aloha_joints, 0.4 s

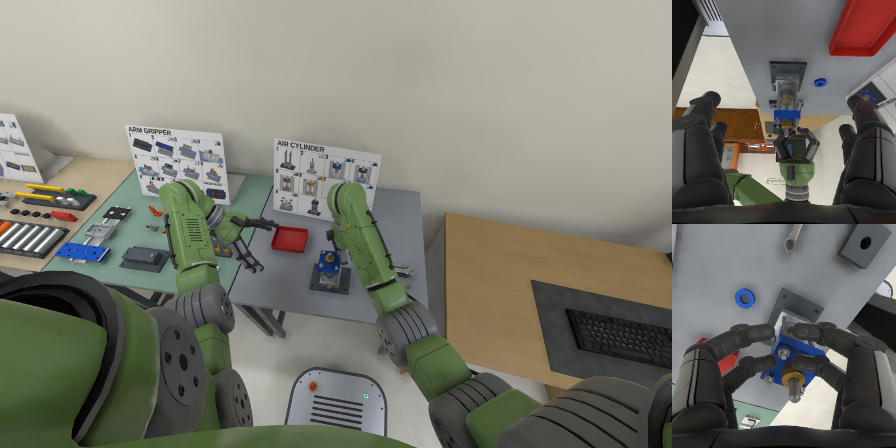R joints -30 9 38 64 124 143 -52, 490 43 155, 0 1 -100, -90 -44 0, 15, tips 18 -15 130, 18 15 130, -18 16 131, -18 -16 131. L joints 34 -11 75 35 142 165 -96, 449 281 201, 0 -65 -76, 100 0 0, 126, tips 18 74 147, 18 -74 147, -18 -74 147, -18 74 147. Torso joints 823. Base. Camera 106 12 840, 58 8 -81, 14 -99 0
[0.586, -0.195, 1.307, 0.617, 2.481, 2.882, -1.684, 1.00, 0.018, 0.074, 0.147, 0.018, -0.074, 0.147, -0.018, -0.074, 0.147, -0.018, 0.074, 0.147, -0.529, 0.154, 0.657, 1.121, 2.168, 2.492, -0.904, 0.12, 0.018, -0.015, 0.130, 0.018, 0.015, 0.130, -0.018, 0.016, 0.131, -0.018, -0.016, 0.131, 0.823, 0.000, 0.000, 0.000]

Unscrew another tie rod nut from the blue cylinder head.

[0.586, -0.195, 1.307, 0.617, 2.481, 2.882, -1.684, 1.00, 0.018, 0.074, 0.147, 0.018, -0.074, 0.147, -0.018, -0.074, 0.147, -0.018, 0.074, 0.147, -0.529, 0.156, 0.637, 1.127, 2.186, 2.468, -0.887, 0.12, 0.018, -0.016, 0.130, 0.018, 0.016, 0.130, -0.018, 0.016, 0.131, -0.018, -0.016, 0.131, 0.823, 0.000, 0.000, 0.000]
